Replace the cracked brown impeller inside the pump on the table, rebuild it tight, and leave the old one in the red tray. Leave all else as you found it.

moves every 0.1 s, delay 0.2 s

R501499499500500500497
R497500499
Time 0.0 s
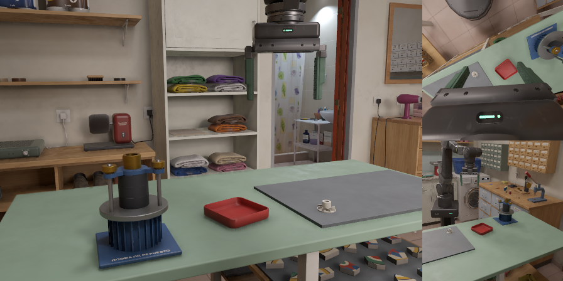C509 R533507411500600500400500501110e572435328

R491501500500499500490
R482503501500498500500
R474504502500497500490
R467506502500496500500
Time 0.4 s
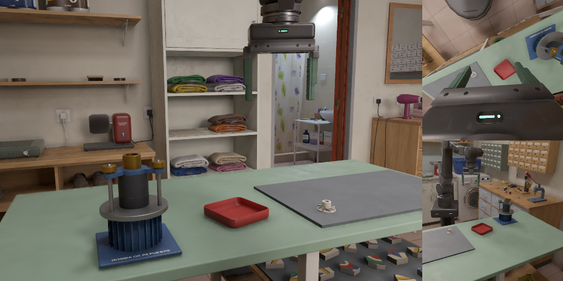C509 R529508411500600500400500500100e569436329

R461507501500496500491
R458507501500495501500
R457507501500495501490
R457508502500495501500
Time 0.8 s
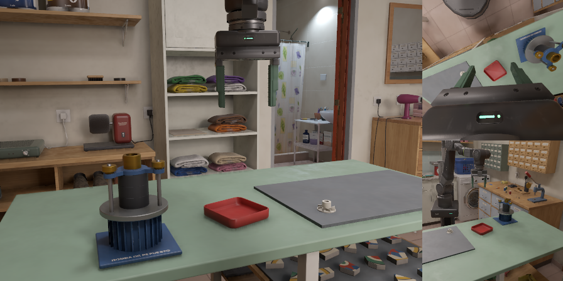C509 R514511412500600500400500494081e563438333

R458508503500495500491
R459507503501495500500
R458507502501495501491
R461511500500496501500
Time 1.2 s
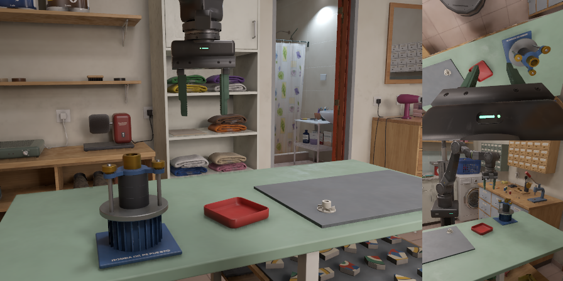C509 R495515413501600500401501486062e551444339

R466516499500496501495
R474519499500496501500
R483519500500497501500
R489515500500498500500
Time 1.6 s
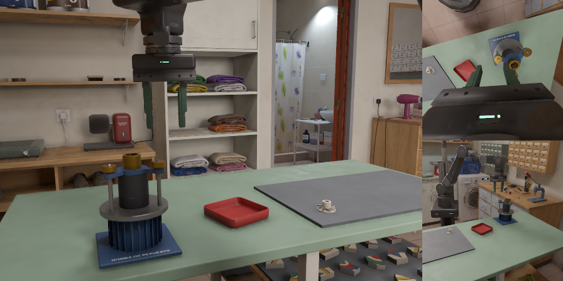C509 R477522414500600500402500479048e538453345

R493509500500498500500
R497504500
R500501499501500501503
R501499499
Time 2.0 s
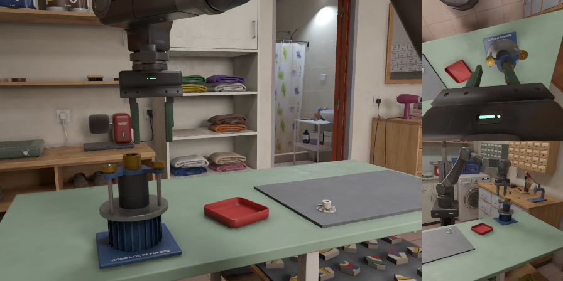C509 R473527414500600500403500476048e534456346

R501498499500500500500
hold
R502499499500500500495
R502499499
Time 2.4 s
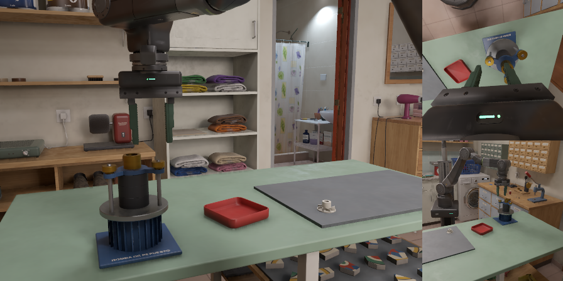C509 R472527414500600500403500476051e534455346

hold
R501499499500500500505
hold
hold
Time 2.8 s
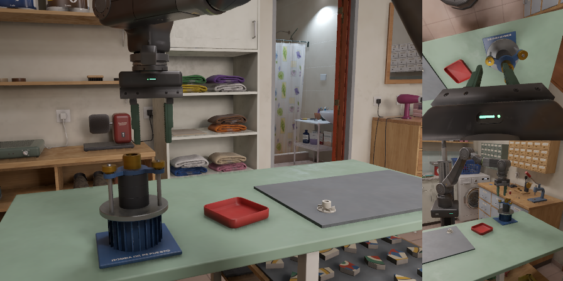C509 R473527414500600500403500476046e534455346

hold
hold
R502498498
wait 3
R501501500500500500503
R502504500500500500495
R504506500
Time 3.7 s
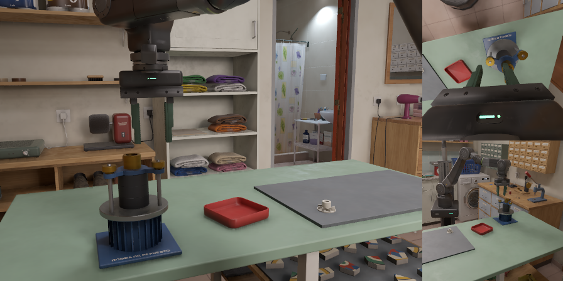C509 R473527414500600500403500476046e535455346

R505508500500500500487
R504510500
R503513500
R503514500
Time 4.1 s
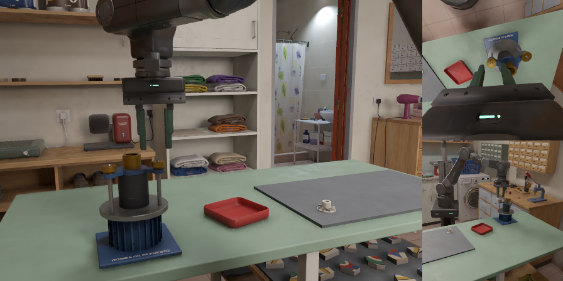C509 R474531414500600500403500476036e535455346

R502512500
R501510499
R501508499
R501505499
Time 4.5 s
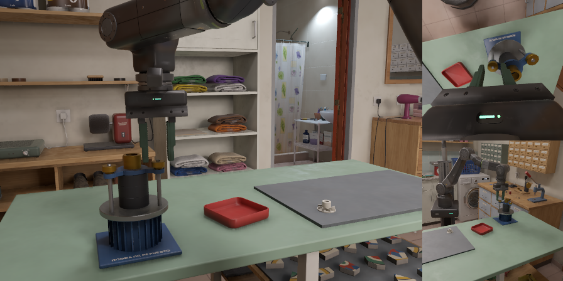C509 R475536415500600500403500476036e534456347

R501502499
hold
hold
R500500499500500501496
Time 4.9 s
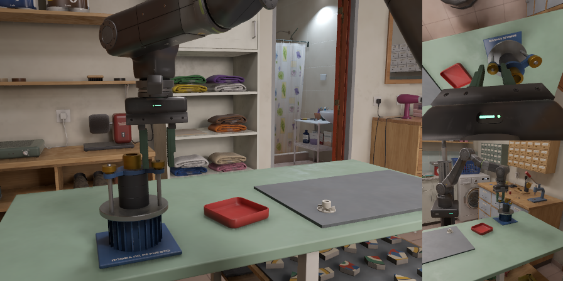C509 R475539415500600500403500476036e534456347

R500500498500500501493
hold
hold
hold
R501499499500500500493
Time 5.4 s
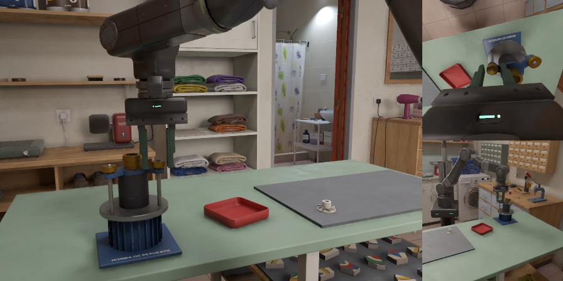C509 R474539414499600500403499476030e534456347

hold
R501499499500500500493
hold
R501499499500500500493
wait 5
R500499499500500500505
hold
hold
R501499499
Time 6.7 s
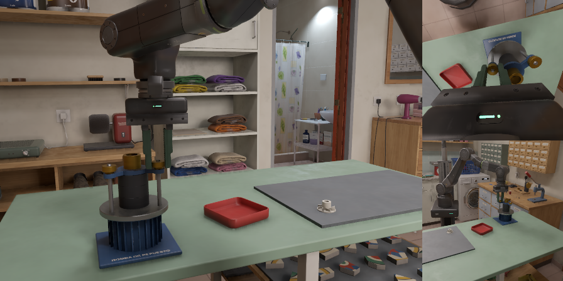C509 R475539414500600500403499476025e534456347

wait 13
R501499499500497500500
R501499499500491500500
R501499499500486500500
R501499499500484500500
R501499499500485500500
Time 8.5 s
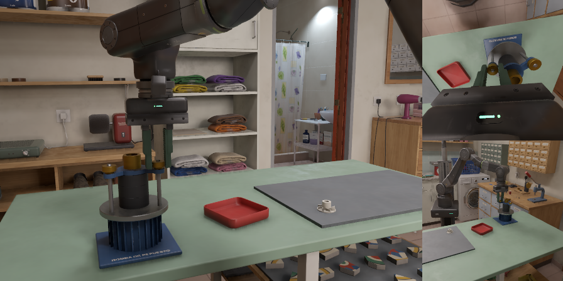C509 R475539414500600499405499468025e534456347

R501499499500485500500
R501499499500485500500
R501499499500485500500
R501499499500485500500
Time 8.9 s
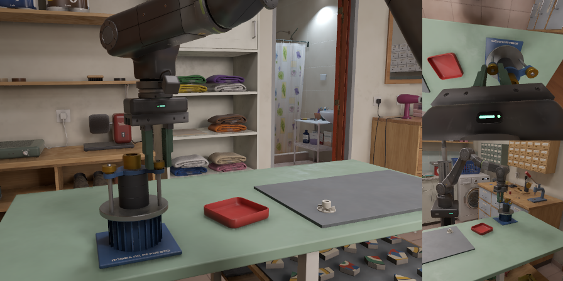C509 R475539414500600499417499444025e534456347

R501499499500485500500
R501499499500485500500
R501499499500485500500
R500499499500485500500
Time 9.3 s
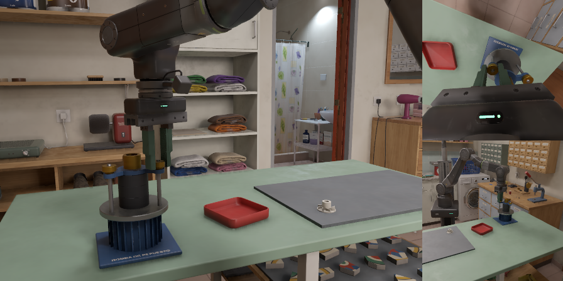C509 R475539414500600499430499428025e534456347

R500499499500485500500
R500499499500485501500
R501499499500485501500
R501499499500486501500
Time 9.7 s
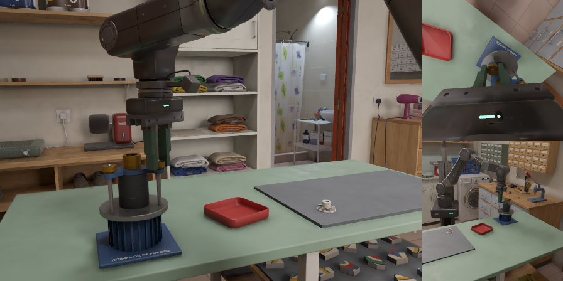C509 R475539414500600499449499414025e534457347

R501499499500486500500
R501499499500488500500
hold
hold
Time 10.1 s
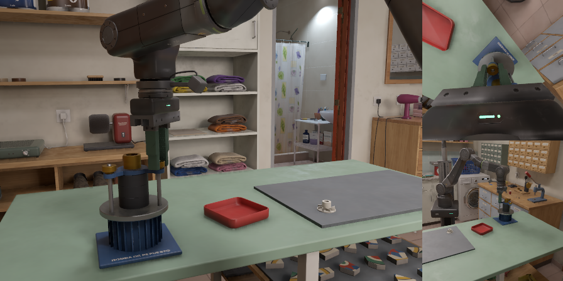C509 R475539414500600499471499404025e534456347

hold
R501499499500491500500
R501499499500475500500
R501499499500465501500
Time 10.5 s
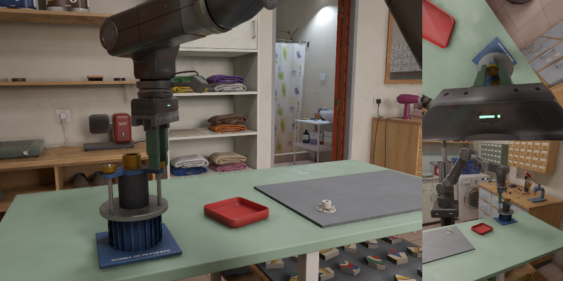C509 R475539414500600499477499403025e534456347

R501499499500461501500
R501499499500461500500
R501499499501461500500
R501499499501461500500
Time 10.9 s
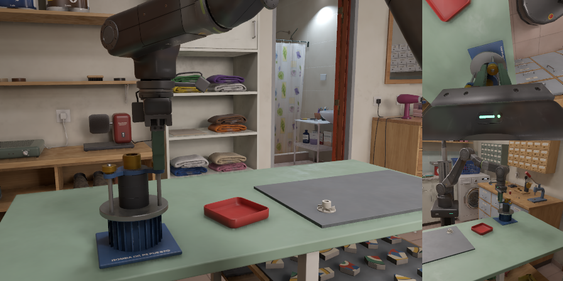C509 R475539414500600499534499406025e534456347

R501499499500461500500
R500499499500461500500
R500499499500461500500
R501499499500461500500
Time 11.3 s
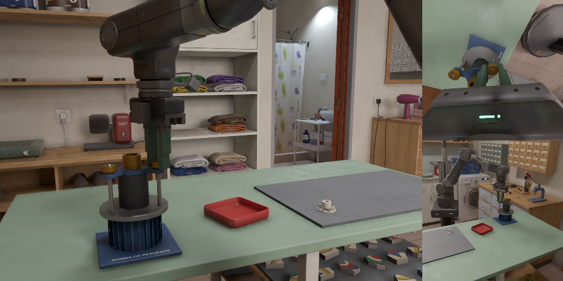C509 R475539415500600500581500442025e534456347

R501499499500461501500
R501499499500461501500
R501499499500461500500
R501499499500461500500
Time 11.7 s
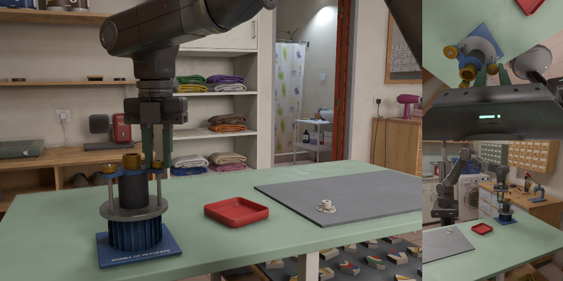C509 R475539415500600500600500491025e534456347

R501499499500470500500
R501499499500486500500
hold
hold
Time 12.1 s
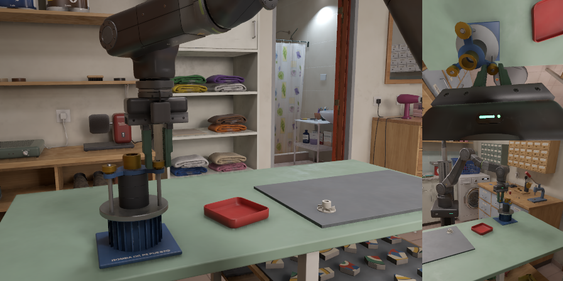C509 R475539415500600500592500540025e534457347

hold
hold
R501498499
hold
R501497499
hold
R501499499
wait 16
R501499499500500500515
R501499499500500500514
hold
hold
hold
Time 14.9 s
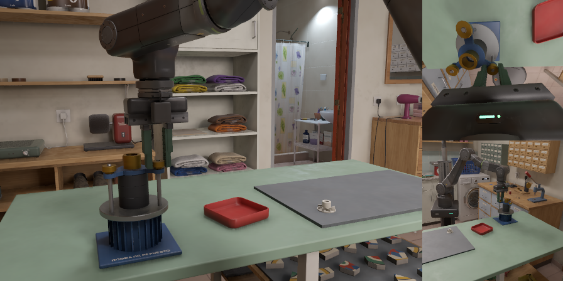C509 R475539415500600500592500540027e534457347

hold
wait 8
R501499499500505500500
R501499499500517500500
R501499499500526500500
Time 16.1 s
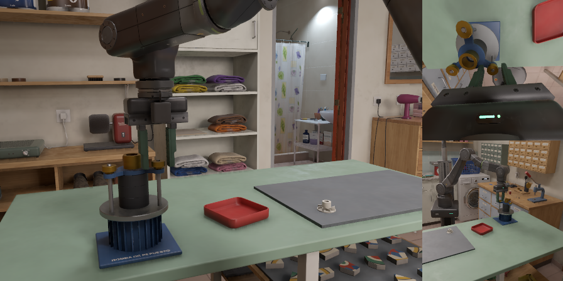C509 R475539414501600499593500537039e534457347

R501499499500529500500
R501499499500530500500
R501499499500530500500
R501499499500530500500
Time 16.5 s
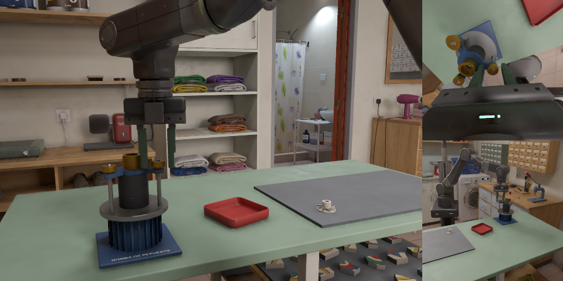C509 R475539414500600499600500495039e534457347

R501499498500530500500
R501499498501530500500
R501499499501530500500
R501499499500529500500
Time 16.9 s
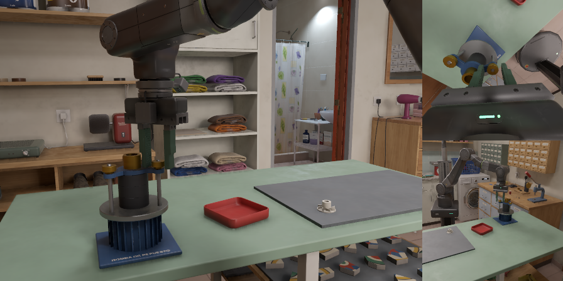C509 R475539414500600499590500455039e534457347

R502499499499529500500
R502499499500530500500
R501499500500530500500
R500499499500530500500
